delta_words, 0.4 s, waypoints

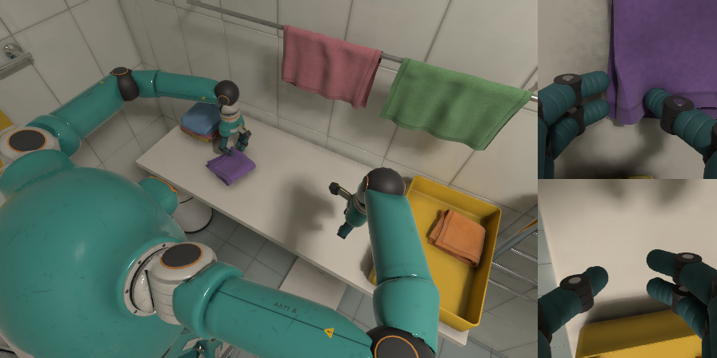R 183 679 384, -6 97 25, 56 -18 81, 28, tips 0 -23 146, 12 22 147, -12 22 147. L -135 775 727, -1 100 0, -71 0 -70, 25, tips 0 22 145, 12 -21 146, -12 -21 146. Base. Camera 1667, -2 79 61, 100 2 0

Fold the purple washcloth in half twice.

R right 0 tipaway 0t500500500i500500500m500500500 L left 3 near 2 close 4t500498500i500503499m500502499 B500500500
